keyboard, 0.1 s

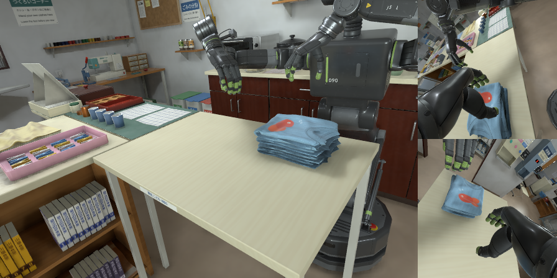R 51 199 868, 0 100 0, 48 0 -88, 68, tips 15 5 125, 21 89 125, 4 89 125, -13 89 122, -28 91 109. L 302 182 851, -1 100 0, 96 0 -29, 68, tips 15 -6 124, 21 -88 125, 4 -88 125, -12 -89 122, -28 -90 109. Base. Camera 404, -4 40 91, 99 11 0

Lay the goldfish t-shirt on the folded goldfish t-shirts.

R> a3 r1 w8 e2 z7 thumb 0 2 0 index 0 -3 0 middle 0 -3 0 ring 0 -3 0 little 0 -2 1 L> d15 r2 s7 q2 z6 thumb 0 -3 0 index 0 3 0 middle 0 2 0 ring 0 3 0 little 0 3 2
